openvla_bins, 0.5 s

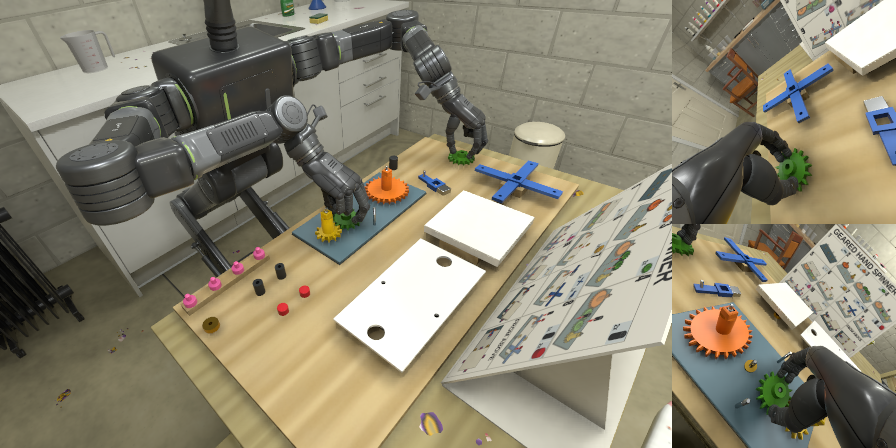R 18 -26 765, 8 76 64, 89 24 -40, 40, tips 15 19 125, 24 74 125, 6 74 125, -10 40 66, -21 39 60. L 325 -189 941, 8 77 64, -84 -29 45, 29, tips 15 -25 125, 24 -68 126, 7 -69 126, -10 -41 66, -21 -39 60. Base. Camera 519, -8 -77 -64

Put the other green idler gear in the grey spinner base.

128 128 128 128 128 128 106 128 128 128 128 128 128 128 128 128 128 128 128 128 128 128 128 128 128 128 128 128 3 128 123 128 128 134 128 128 136 128 128 128 128 128 128 128 128 128 128
